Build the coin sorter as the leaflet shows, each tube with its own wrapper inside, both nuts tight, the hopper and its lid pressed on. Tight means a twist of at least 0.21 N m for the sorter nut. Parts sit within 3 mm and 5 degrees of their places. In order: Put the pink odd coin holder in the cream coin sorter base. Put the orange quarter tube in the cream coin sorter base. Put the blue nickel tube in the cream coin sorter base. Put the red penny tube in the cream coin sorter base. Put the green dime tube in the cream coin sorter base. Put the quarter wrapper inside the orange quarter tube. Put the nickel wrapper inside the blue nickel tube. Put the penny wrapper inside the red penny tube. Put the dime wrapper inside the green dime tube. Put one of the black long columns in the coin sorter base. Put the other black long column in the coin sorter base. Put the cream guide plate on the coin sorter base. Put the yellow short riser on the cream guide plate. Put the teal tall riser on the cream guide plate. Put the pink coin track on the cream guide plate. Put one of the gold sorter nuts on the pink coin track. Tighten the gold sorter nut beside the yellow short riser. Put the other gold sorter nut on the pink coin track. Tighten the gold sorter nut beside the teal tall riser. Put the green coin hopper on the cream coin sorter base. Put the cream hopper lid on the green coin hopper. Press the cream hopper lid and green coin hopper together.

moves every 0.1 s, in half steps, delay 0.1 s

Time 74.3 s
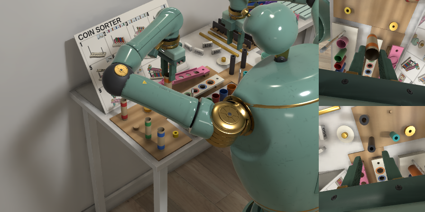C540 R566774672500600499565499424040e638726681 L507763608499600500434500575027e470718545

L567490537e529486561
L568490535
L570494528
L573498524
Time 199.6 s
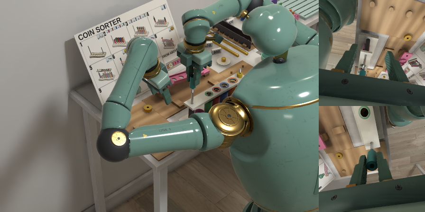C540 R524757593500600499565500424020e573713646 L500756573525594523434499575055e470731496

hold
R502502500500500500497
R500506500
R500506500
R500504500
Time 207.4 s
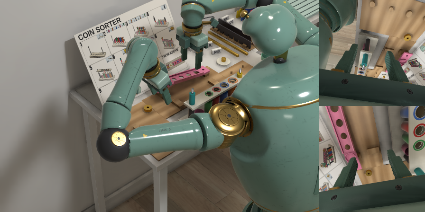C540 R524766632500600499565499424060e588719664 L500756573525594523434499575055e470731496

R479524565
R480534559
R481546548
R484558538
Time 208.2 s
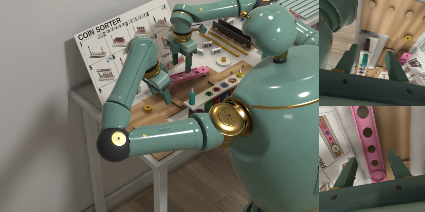C540 R516788653500600499565499424060e587730667 L500756573525594523434499575055e470731496

R502520498
hold
hold
hold
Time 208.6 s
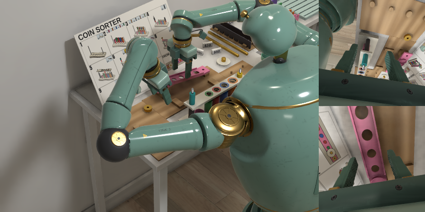C540 R516792653500600499565499424060e587734668 L500756573525594523434499575055e470731496

R500502500
R500508500
R500516500
R500522500
R500524500
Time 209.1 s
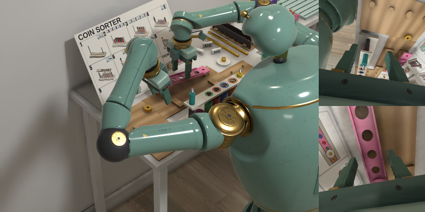C540 R516794653500600499565499424060e587735668 L500756573525594523434499575055e470731496

R500524500
R500518498
R500510498
hold
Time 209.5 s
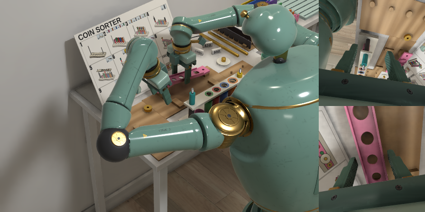C540 R516799653500600499565499424060e587738668 L500756573525594523434499575055e470731496

R500500500
R500500500500498500460
R502498500500498500460
R502498498500500500460
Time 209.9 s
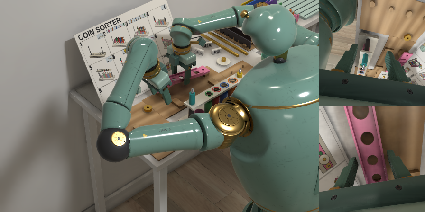C540 R516800653500600499565499424058e587738668 L500756573525594523434499575055e470731496

R502498498500502500490
R500498500500500500490
R500498500500500500490
hold
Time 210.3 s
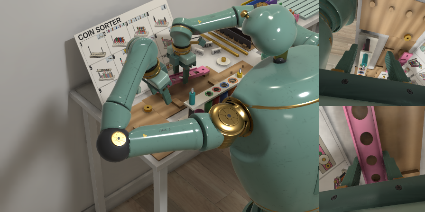C540 R516800653500600499565499424041e587738668 L500756573525594523434499575055e470731496

hold
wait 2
R502490500
R502478500
R502460500
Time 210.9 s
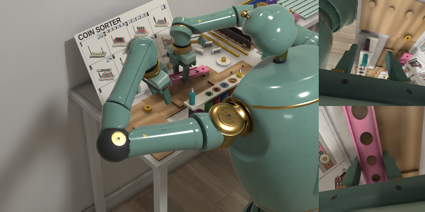C540 R516798653500600499565499424041e587738668 L500756573525594523434499575055e470731496

R504446498
R507440491
R510442485
R517446476
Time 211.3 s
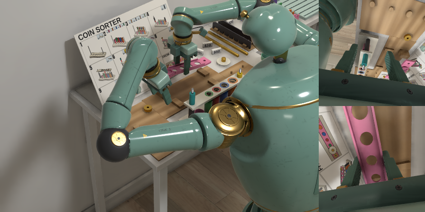C540 R517789652500600499565499424041e588732668 L500756573525594523434499575055e470731496

R523448469
R524450467
R526452465
R526454465
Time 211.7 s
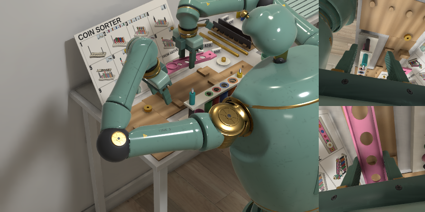C540 R522776645500600499565500424041e590725668 L500756573525594523434499575055e470731496

R528458465500500500500
R531468458
R535474454
R537480452
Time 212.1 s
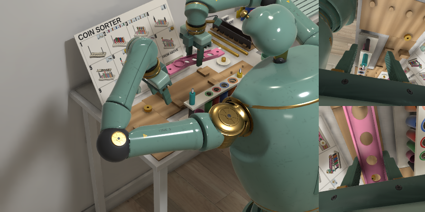C540 R528768636500600500565500424041e593720668 L500756573525594523434499575055e470731496

R537482452
R537482450
R537482450
R537488450
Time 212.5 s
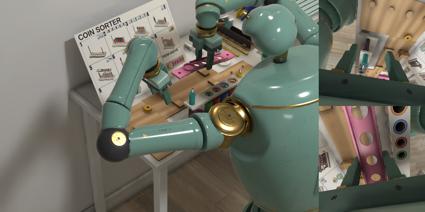C540 R536764626500600500565500424041e594717668 L500756573525594523434499575055e470731496

R537494450
R535502454
R530508460
R521510471
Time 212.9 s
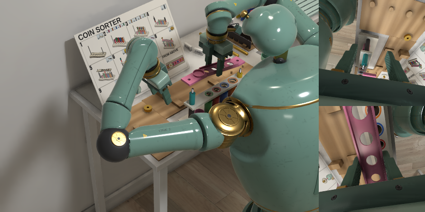C540 R543764615500600500565500424041e593717667 L500756573525594523434499575055e470731496

R512508483
hold
R502500498
hold
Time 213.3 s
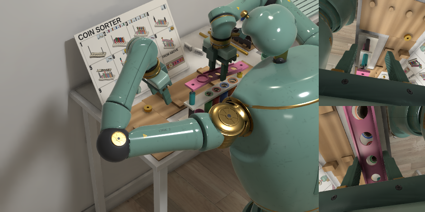C540 R545765612500600499565500424041e592719667 L500756573525594523434499575055e470731496

hold
R502500500
R502502498
R500502498
R500504498
R502504498
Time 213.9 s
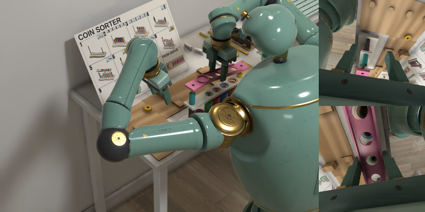C540 R545766612500600499565499424041e592719667 L500756573525594523434499575055e470731496

R502504500
R500504500
R500504500
R502504498
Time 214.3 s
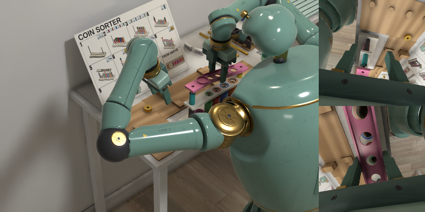C540 R545767612500600499565499424041e592720667 L500756573525594523434499575055e470731496

R502504498
R502506500
R500506500
R500506500
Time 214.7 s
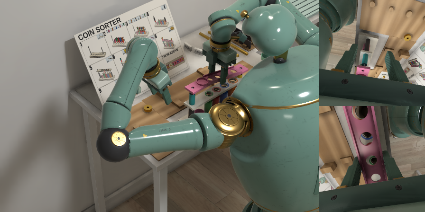C540 R545769612500600499565500424041e591721668 L500756573525594523434499575055e470731496

R502506498
R502504498
R502504500
R500504500
